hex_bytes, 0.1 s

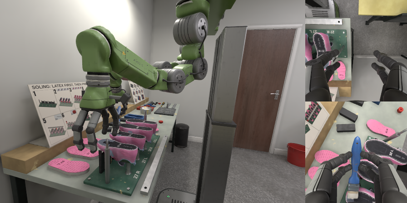R -186 216 787, -1 89 46, 98 -8 18, 17, tips 18 -16 146, 18 17 146, -18 12 146, -18 -18 145. L -143 184 375, 0 100 0, -25 0 -97, 84, tips 18 50 146, 18 -50 146, -18 -51 146, -18 50 146. Base. Camera 1219, 1 18 98, 100 -5 0

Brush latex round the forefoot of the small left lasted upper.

80983D802800800800FBD80080080080080080080080080080080080080080080080080080055C800800800800800800800800800800800800800800800
